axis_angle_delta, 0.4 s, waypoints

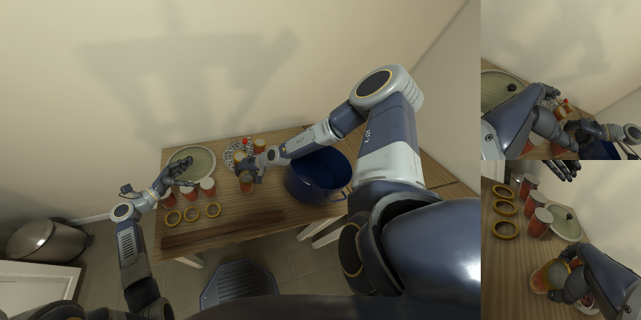R 483 -135 107, -1 0 -100, 69 73 -1, 63, tips 15 7 125, 24 85 125, 5 85 125, -10 42 56, -22 42 51. L 480 90 236, 3 -100 -7, -100 -3 0, 96, tips 15 12 123, 21 -105 124, 4 -106 125, -13 -107 121, -28 -103 103. Base. Camera 106 -17 744, 60 -14 -79, -23 -97 0

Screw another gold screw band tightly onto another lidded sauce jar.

right position: 0.0 -0.3 -0.1; rotation: -0.03 0.02 -1.00 9.3; gripper: 4.9; thumb: 0.2 3.6 -0.6; index: -0.2 -2.0 -0.2; middle: 0.0 -1.8 -0.3; ring: 0.0 0.0 0.0; little: 0.0 0.0 0.0
left position: 0.0 -0.1 0.0; thumb: 0.0 0.0 0.0; index: 0.0 0.0 0.0; middle: 0.0 0.0 -0.1; ring: 0.0 0.0 0.0; little: -0.1 -0.1 -0.1
base: 0.1 0.0 0.0
